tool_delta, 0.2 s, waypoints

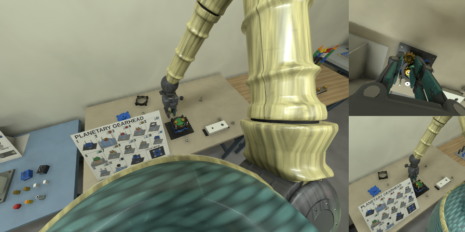R -25 647 506, -1 100 1, 91 1 42, 26. Base. Head -21 53. Camera 793, 0 80 60, 100 0 0

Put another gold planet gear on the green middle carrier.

R452524500499499505474
